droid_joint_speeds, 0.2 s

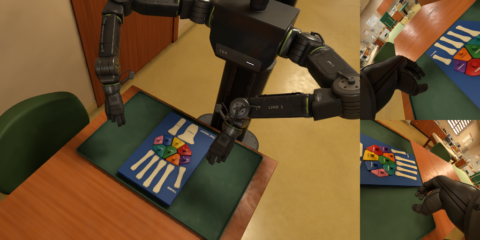R joints 102 60 -119 97 107 -36 -21, 550 -249 122, 0 0 -100, 68 74 0, 17, tips 13 24 105, 20 54 105, 6 54 105, -8 34 55, -18 32 50. L joints 111 38 -128 123 49 -59 98, 493 116 124, 0 0 -100, -100 7 0, 17, tips 13 -25 104, 20 -54 105, 5 -54 105, -8 -33 56, -18 -33 50. Torso joints 666. Base. Camera 1009 244 948, -55 -29 -78, -54 84 6

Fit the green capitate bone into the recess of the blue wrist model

[-0.01, -0.01, 0.00, -0.01, 0.00, 0.01, -0.01, 0.79, 0.000, 0.000, 0.000, 0.000, 0.000, 0.000, 0.000, 0.000, 0.000, 0.000, 0.000, 0.000, 0.000, 0.000, 0.000, -0.17, 0.44, 0.16, 0.07, -0.10, 0.10, -0.55, 0.79, 0.000, 0.000, 0.000, 0.000, 0.000, 0.000, 0.000, 0.000, 0.000, 0.000, 0.000, 0.000, 0.000, 0.000, 0.000, 0.005, 0.000, 0.000, 0.00]
